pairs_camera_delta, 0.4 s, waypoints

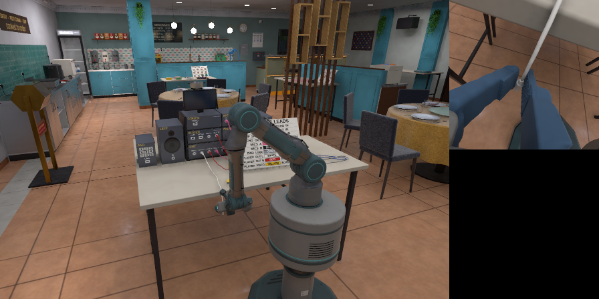R -7 311 1416, -25 34 91, 95 -12 30, 10. Base. Camera 1511, -1 -93 -36

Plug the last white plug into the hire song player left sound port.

position x=+6 y=-130 z=-68 rotation rx=-6.1 ry=+8.0 rz=+21.5 grip=-10 | base forward=+0 left=+0 turn_left=+0.0
